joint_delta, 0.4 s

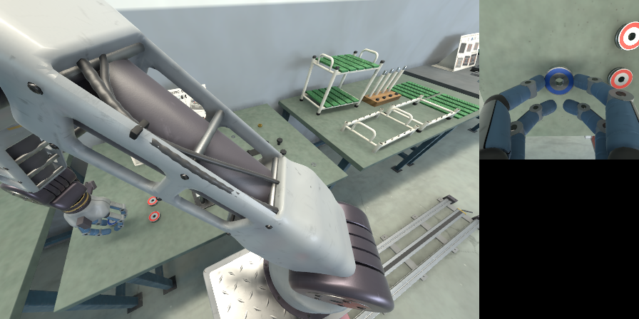R joints -53 43 100 -1 37 143, 615 460 61, 1 0 -100, 1 -100 0, 34, tips 18 -24 146, 18 25 146, -18 13 142, -18 -12 142. Torso joints 443. Base. Head -24 48. Camera 269 158 593, 61 -27 -74, -41 -91 0

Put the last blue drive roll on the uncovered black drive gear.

R581368661501472374486t500504499i500494499m500509503r500492503 B500500500 E499500
